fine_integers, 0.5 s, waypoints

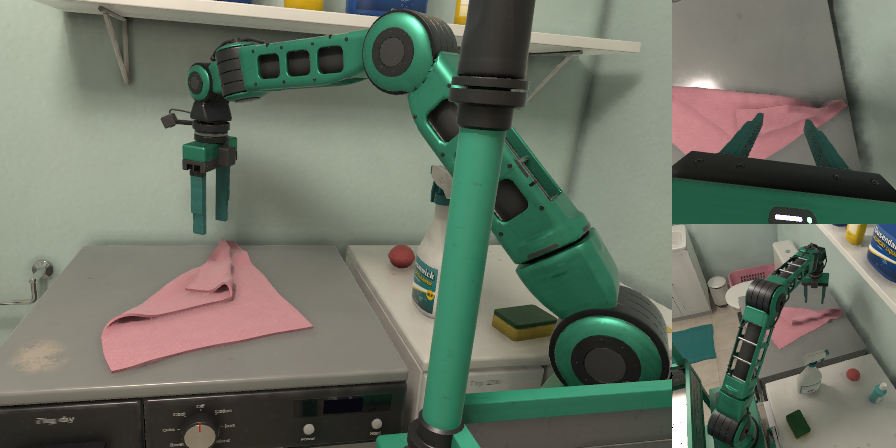R 785 444 967, 7 1 -100, 88 -47 6, 76. Camera -219 408 1266, 94 -21 -28, -20 -98 7
78512,44425,96730,26617,16078,1031,7576

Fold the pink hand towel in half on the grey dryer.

73432,46044,96140,21001,23107,477,7976
